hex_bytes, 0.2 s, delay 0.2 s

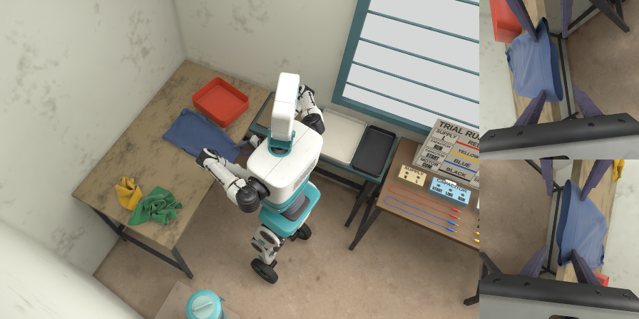R -77 1805 1160, -75 63 20, -56 -77 30, 62. L -146 1807 1028, -56 63 54, 56 77 -31, 70. Base. Camera 2596, -4 85 52, 100 4 0

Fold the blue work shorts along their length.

7FE8557E780A80D80BB3B8027BF7E77FD80080AB2B800800800
